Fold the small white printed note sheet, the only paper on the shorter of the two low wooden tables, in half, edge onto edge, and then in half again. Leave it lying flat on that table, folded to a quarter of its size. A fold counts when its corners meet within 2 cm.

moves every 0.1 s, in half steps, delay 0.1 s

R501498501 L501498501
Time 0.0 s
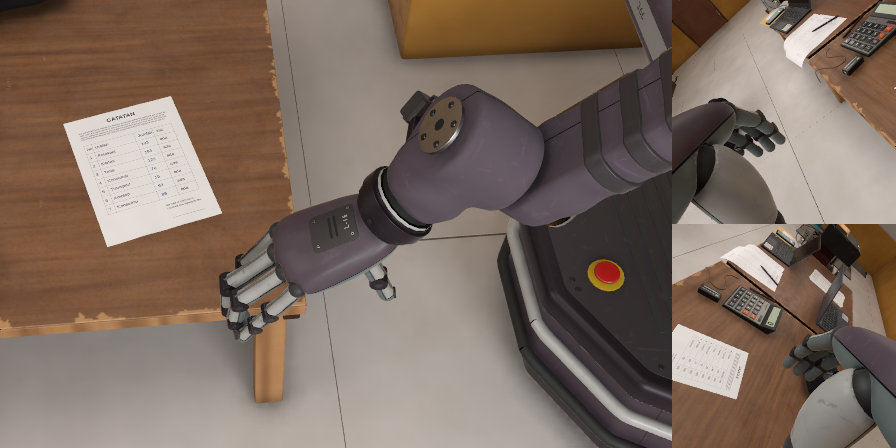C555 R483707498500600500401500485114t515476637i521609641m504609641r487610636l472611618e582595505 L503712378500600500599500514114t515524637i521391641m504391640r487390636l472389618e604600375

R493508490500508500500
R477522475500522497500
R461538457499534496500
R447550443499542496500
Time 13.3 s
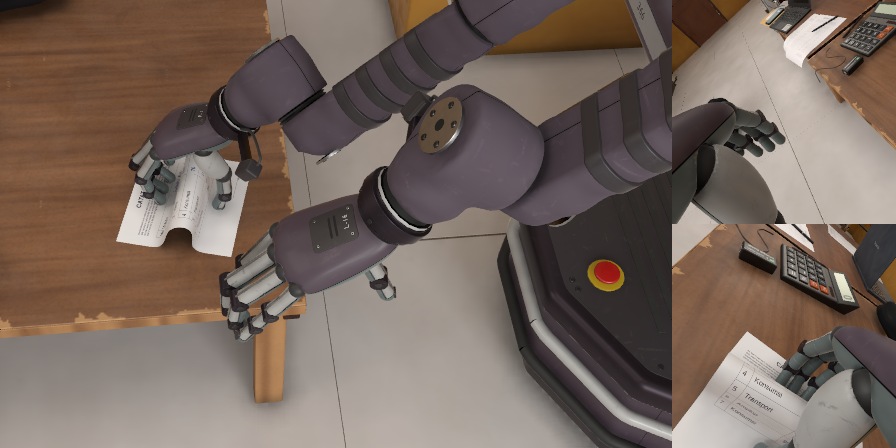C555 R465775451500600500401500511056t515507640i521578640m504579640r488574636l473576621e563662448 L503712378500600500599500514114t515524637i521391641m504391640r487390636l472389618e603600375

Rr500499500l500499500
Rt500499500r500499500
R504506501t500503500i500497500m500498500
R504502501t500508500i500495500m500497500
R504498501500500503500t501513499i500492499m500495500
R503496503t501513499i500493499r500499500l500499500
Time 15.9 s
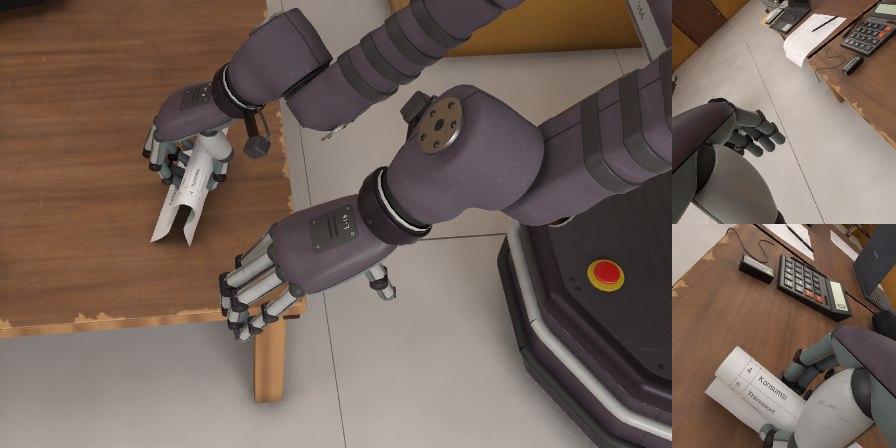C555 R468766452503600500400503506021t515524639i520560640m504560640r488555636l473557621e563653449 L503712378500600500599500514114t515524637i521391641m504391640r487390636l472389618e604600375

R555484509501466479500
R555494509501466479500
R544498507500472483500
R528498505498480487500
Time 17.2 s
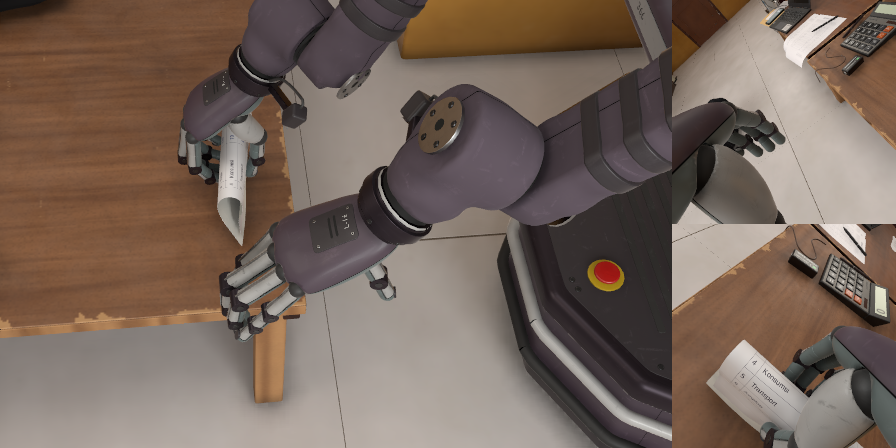C555 R479765454519598503403519482017t515527639i520558640m504559640r488555636l473557621e556638467 L503712378500600500599500514114t515524637i521391641m504391640r487390636l472389618e604600375

R472518495499500504500i500498500m500498500r500498500l500498500
R466518495497500511500t500499501i500500501
R466522495496500516500t499497501r500498500l500498500
R469526495496500521500r500498500l500498500
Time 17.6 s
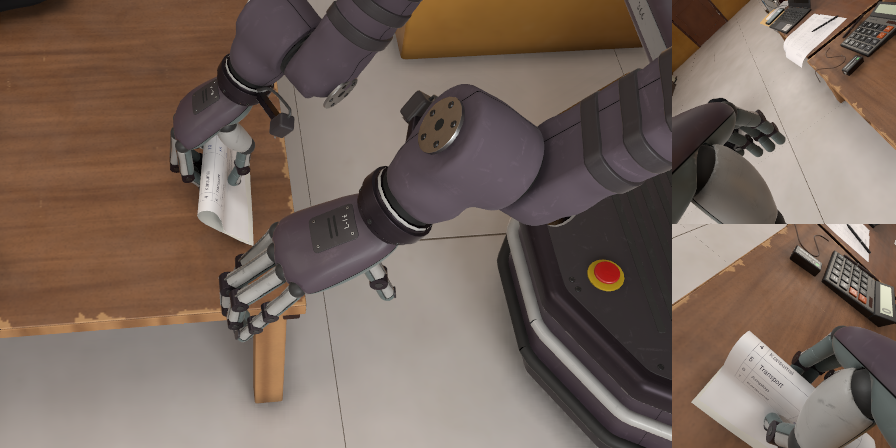C555 R475768453518598503403518482006t516534638i520554639m504557640r488553636l473556621e554642468 L503712378500600500599500514114t515524637i521391641m504391640r487390636l472389618e604600375

R473524496496500521500t499498501r500498500
R479524496496500521500t500498501
R486522497495502523500i500500501
R491518497496500524500m500499500r500499500l500499500
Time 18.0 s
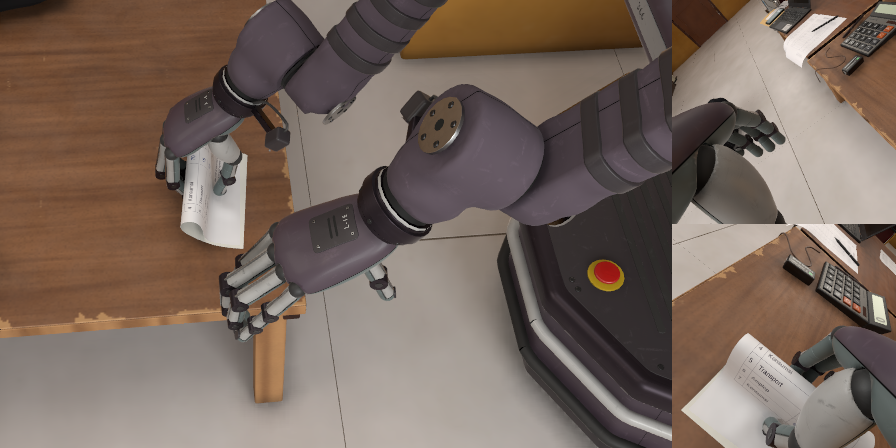C555 R470772452508600501402508482010t515530639i520554640m504556640r488551636l473554621e556648462 L503712378500600500599500514114t515524637i521391641m504391640r487390636l472389618e604600375

R496512499496500524500
R497506500496500524500
R501504501496500524500r500499500l500499500
R503504503496500524500e542546443
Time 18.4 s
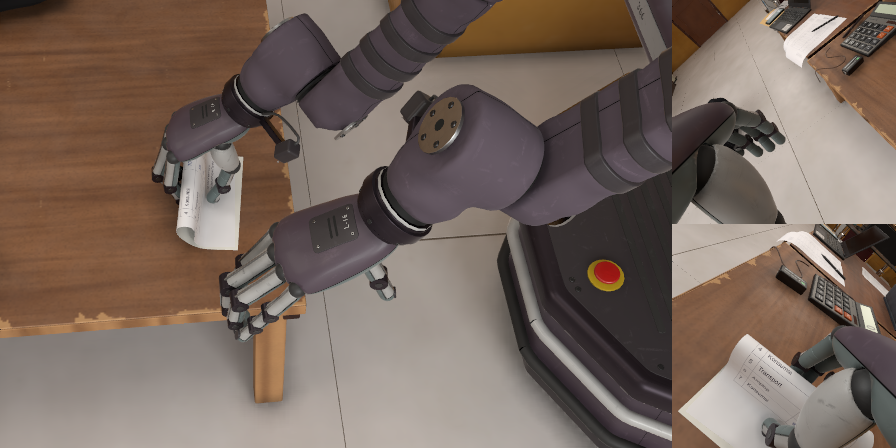C555 R469775451496600499402496482010t515530639i520554641m504556640r488550636l473553621e560655453 L503712378500600500599500514114t515524637i521391641m504391640r487390636l472389618e604600375

R504502501
hold
hold
hold
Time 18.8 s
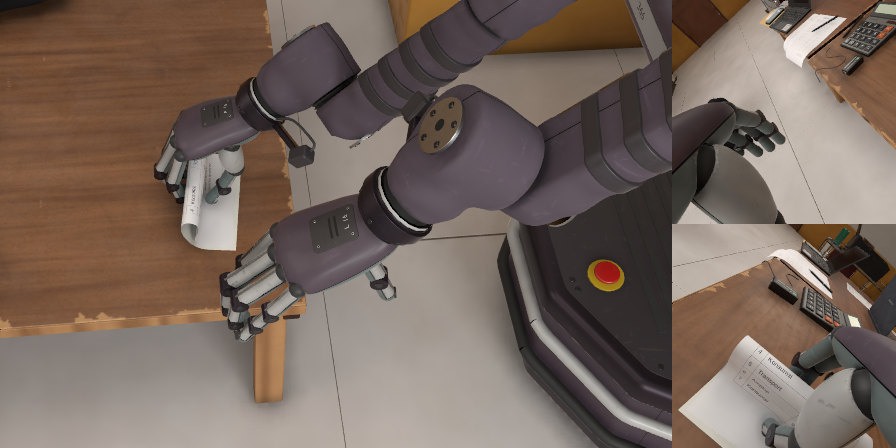C555 R468774452486599497403486482010t515529639i520554641m504555640r488549636l473552621e565659446 L503712378500600500599500514114t515524637i521391641m504391640r487390636l472389618e603600375

hold
Ri500506499m500509500r500507499l500506500
Ri499506499m500507499r501507499l501508501
Ri499512503m501510502r502509501l502512503
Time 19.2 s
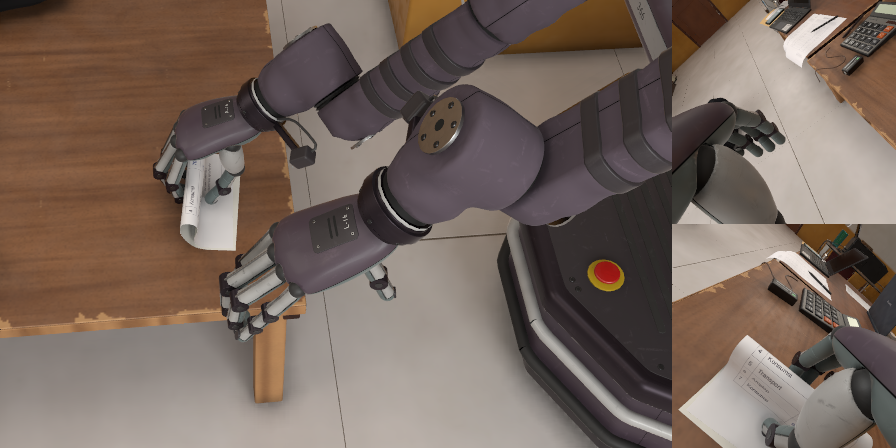C555 R468774452485599497403485482014t515530639i520557640m504560640r488553635l473555621e565660446 L503712378500600500599500514114t515524637i521391641m504391640r487390636l472389618e603600375

Ri499514503m501514504r502513504l501512502
Ri500514503m500514504r501513504l498512502
Ri500514502m500514503r500514503l496512501
Ri501514501m500514502r499514503l497512501
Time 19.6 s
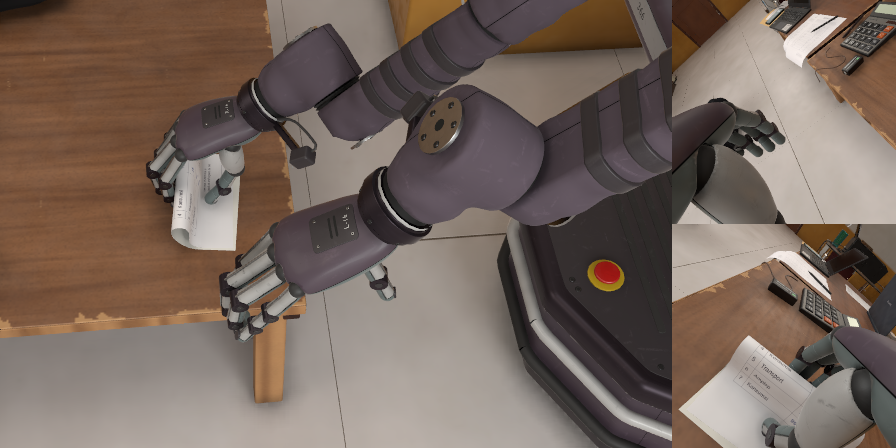C555 R468775452485599497403485482030t515530639i520573643m504575644r490568639l473571624e565660446 L503712378500600500599500514114t515524637i521391641m504391640r487390636l472389618e603600375

Ri501515501m500515502r499514502l498512500
Ri501515500m500515501r499514501l498512499
Ri500515499m500515500r499515500l498512498
Ri500515498m500515499r499515500l498512498
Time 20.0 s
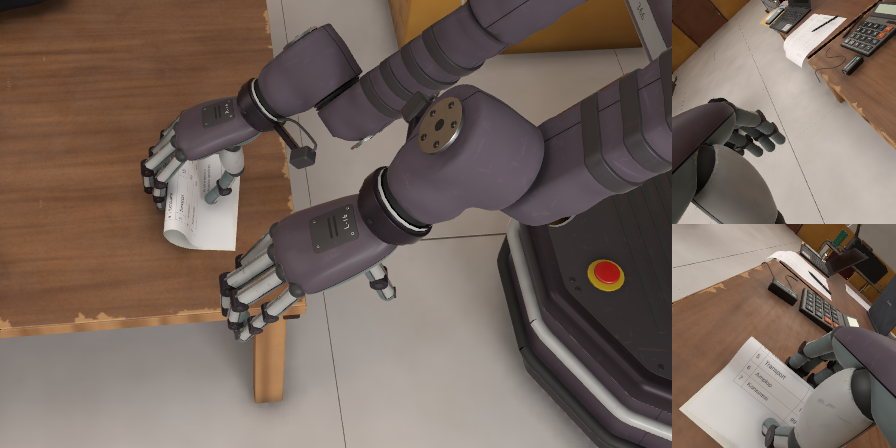C555 R468775452485599497403485482048t515530639i521592645m504594646r489585641l470586624e565660446 L503712378500600500599500514114t515524637i521391641m504391640r487390636l472389618e604600375

Ri501513497m500514498r499515499l499512497
Ri501512497m500512497r499515498l499512496
Ri501511496m500511497r499515497l498512496
Ri501511496m500511496r499515497l498512495
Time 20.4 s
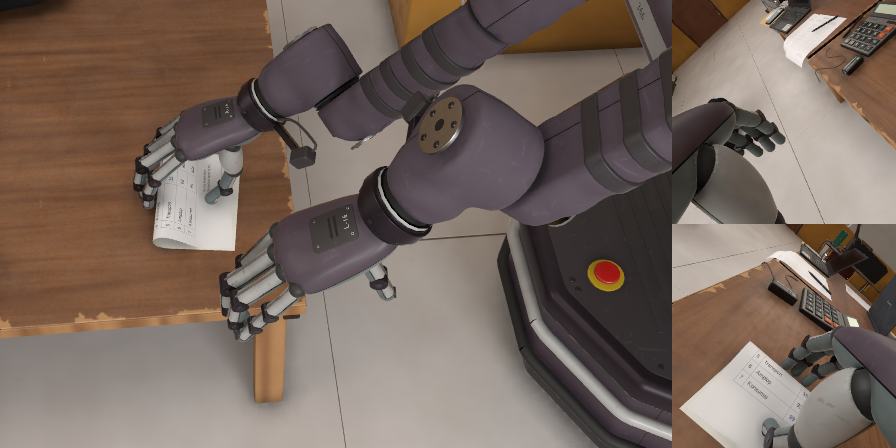C555 R468775452485599497403485482067t515530639i521611641m504613643r487608640l468604619e565660446 L503712378500600500599500514114t515524637i521391641m504391640r487390636l472389618e604600375

R501502501500502503500m500507498r499514496l498511495
R503502503499506507500r499513495l498511494
R504502501497510514500r499511495l498511493
R507502501497512520500i500501500r500508496l499509495
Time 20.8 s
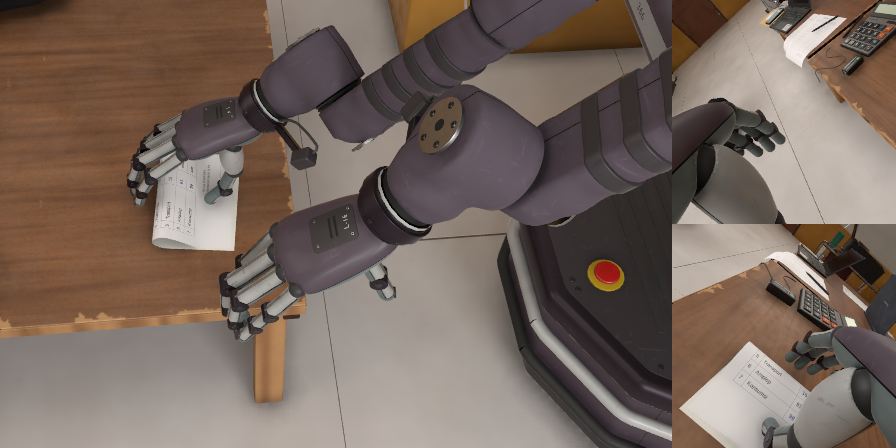C555 R468775452483599497403483484074t516530639i522618638m504620641r486623635l465616613e566661445 L503712378500600500599500514114t515524637i521391641m504391640r487390636l472389618e604600375

R507502501497514523500r500504498l499506496
R507502501497516523500l500504498
R507502501497516523500l499505496
hold
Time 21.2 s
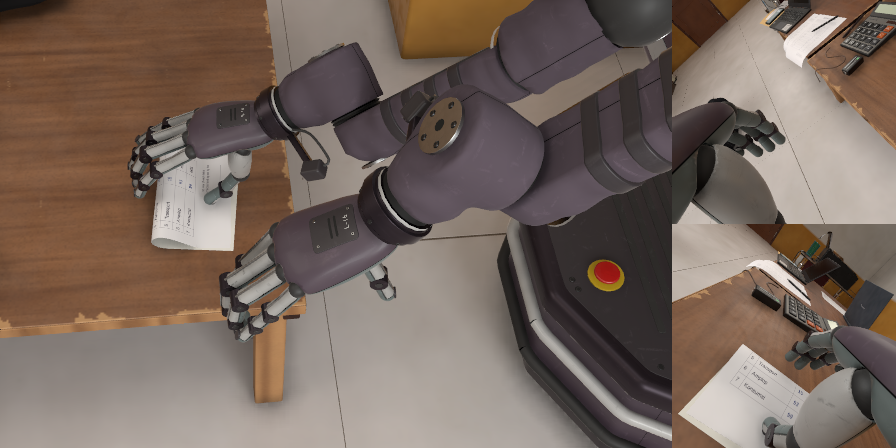C555 R469774452472596497404472491074t515530639i522619638m504620641r486628632l464625608e573669437 L503712378500600500599500514114t515524637i521391641m504391640r487390636l472389618e604600375

R504502501500506511500l499503497
hold
hold
hold
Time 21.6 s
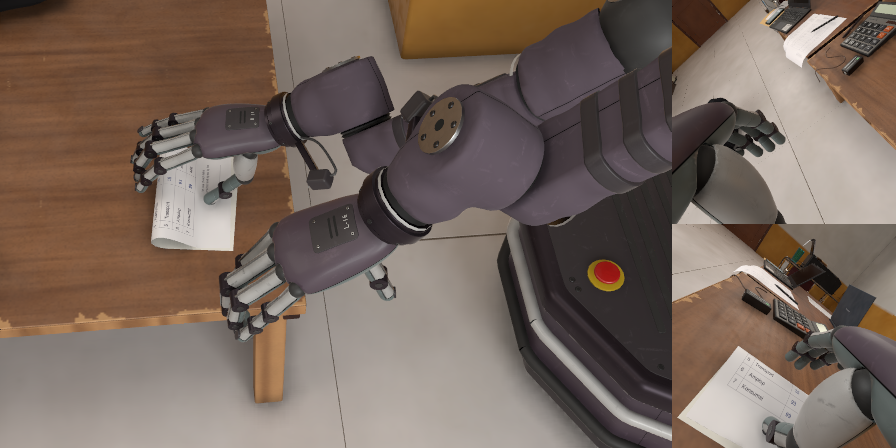C555 R469774452466594498406466495074t515531639i522619638m504620641r486628632l463629604e579675433 L503712378500600500599500514114t515524637i521391641m504391640r487390636l472389618e603600375

hold
Ri499490503m500491501r501491503
Ri499486504m499485503r501486505
Ri499486503m499485502r500486505
Ri500491502m500487501r500486504
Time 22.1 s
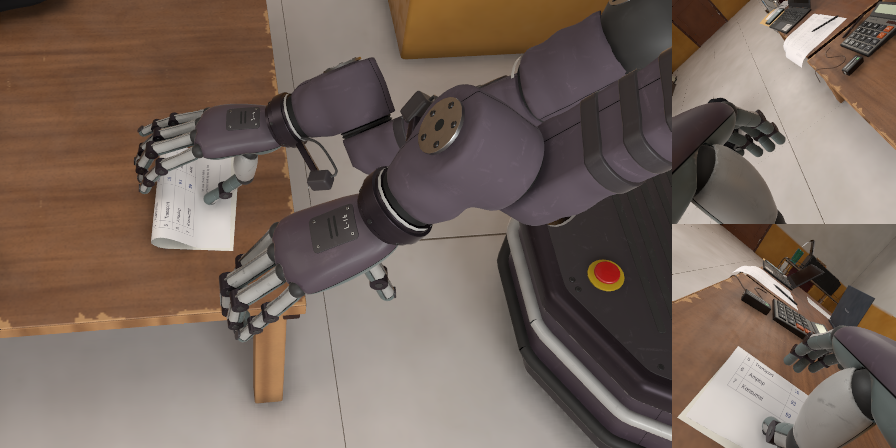C555 R469774452466594498406466495065t515531639i521611640m504612642r487621635l463629604e580676433 L503712378500600500599500514114t515524637i521391641m504391640r487390636l472389618e603600375

Ri500494500m500492499r500490502
Ri500495500m500494499r501492501
Ri500496499m500495498r500495499
Ri500496499r500496499
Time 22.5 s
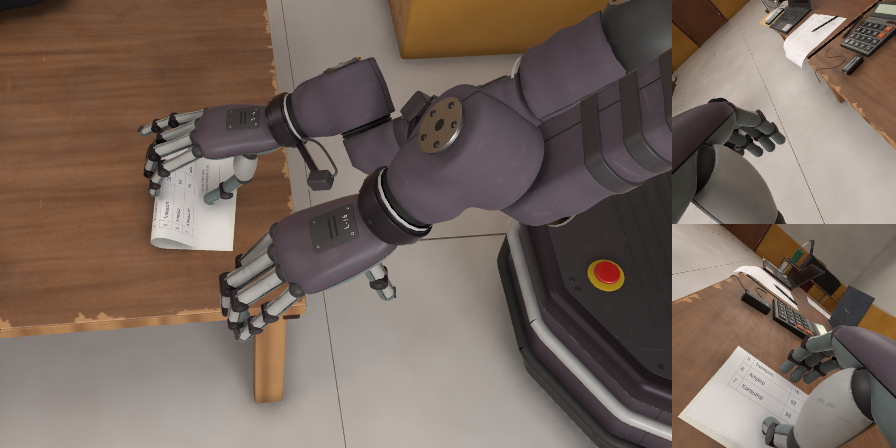C555 R469774452466594498406466495053t515530639i521599642m504598642r487605639l463629604e580676433 L503712378500600500599500514114t515524637i521391641m504391640r487390636l472389618e603600375

Ri500496499r500496499
Rr500495499
Rr500495499
Rr500496499
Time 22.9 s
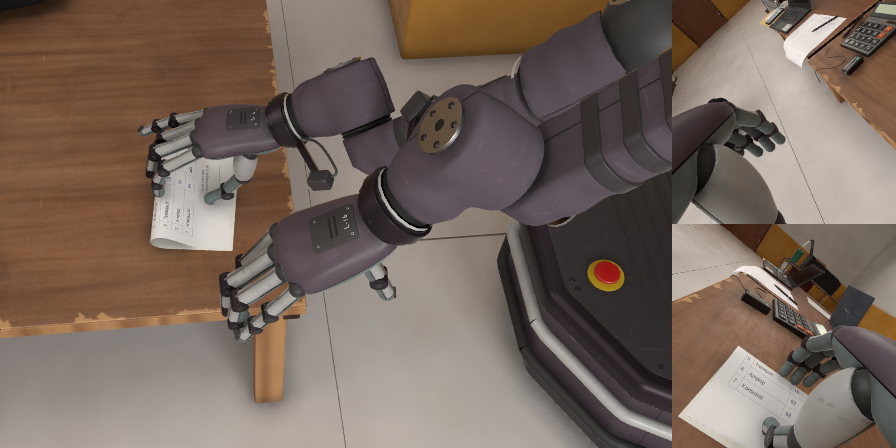C555 R469774452466594498406466495050t515530639i521595640m504595641r487599637l463629604e580676433 L503712378500600500599500514114t515524637i521391641m504391640r487390636l472389618e603600375

Rr500497499
hold
R501502501500500497500
R499504501501496487500
R496504501501492476500
R492504500501492467500
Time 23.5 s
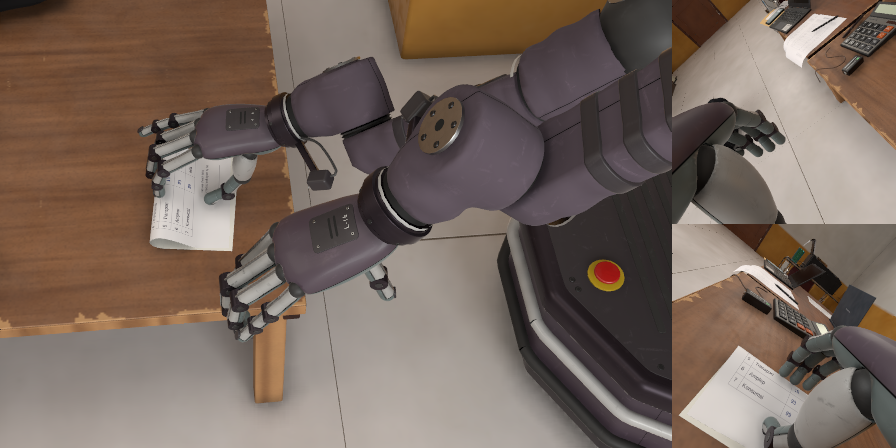C555 R469774452467594498406467494049t515531639i521595640m504595641r487595636l463629604e579675434 L503712378500600500599500514114t515524637i521391641m504391640r487390636l472389618e603600375

R492504500501494465500
R492504500503496466500
R493504501504498467500
R494504500503498472500t500497501
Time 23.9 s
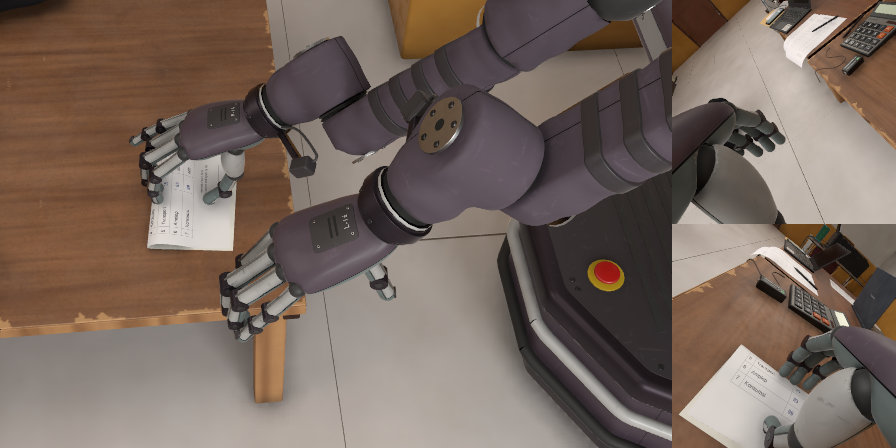C555 R468775452484599498402483491048t515532638i521595640m504595641r487595636l463629604e568663442 L503712378500600500599500514114t515524637i521391641m504391640r487390636l472389618e603600375

R496504501501500476500
R499504501501500484500
hold
hold
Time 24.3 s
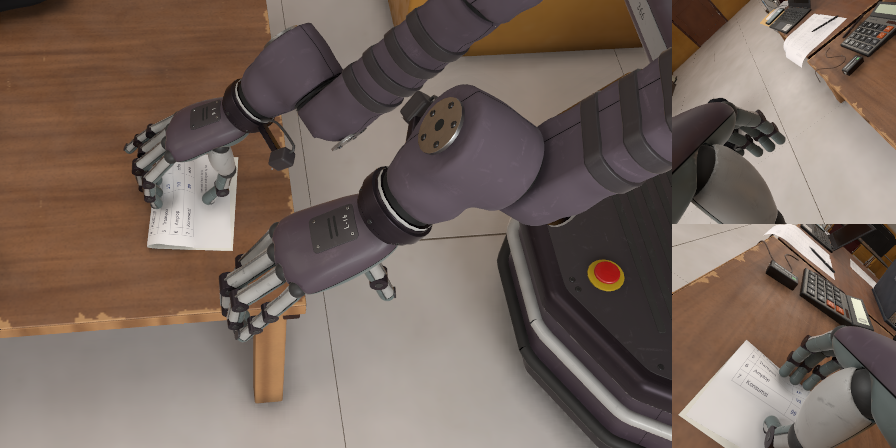C555 R468775452497600500401497490048t515532639i521595640m504595641r487595636l463629604e561657451 L503712378500600500599500514114t515524637i521391641m504391640r487390636l472389618e604600375

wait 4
R501504501
R501506501
R501508501
hold
R503510503
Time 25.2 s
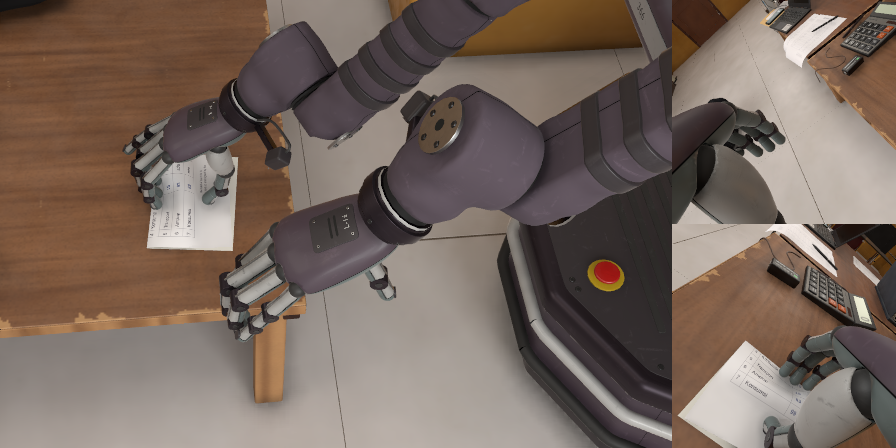C555 R468775451498600500401498490048t515531639i521595640m504594641r487595636l463629604e561657452 L503712378500600500599500514114t515524637i521391641m504391640r487390636l472389618e604600375

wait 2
Lt499491502i500510501m500514500r500513502l499496497
Lt497489503i501515503r498514502l498502501
Lt498488502i501515502m499512501r495515502l496512506
Lt500487501i500515501m499514499r495515500l495513506
